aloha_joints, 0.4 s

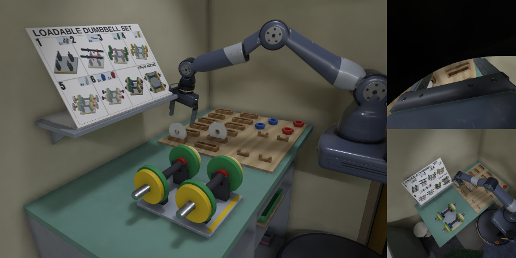R joints -16 67 39 -4 63 -72, 704 178 130, 22 0 -97, 97 0 22, 103. Torso joints 551. Base. Camera 25 1067 517, 53 -76 -37, -83 -56 -3
[-0.285, 1.168, 0.682, -0.069, 1.091, -1.257, 0.93, 0.551, 0.000, 0.000, 0.000]

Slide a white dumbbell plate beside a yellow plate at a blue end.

[-0.290, 1.241, 0.601, -0.071, 1.098, -1.248, 0.93, 0.551, 0.000, 0.000, 0.000]
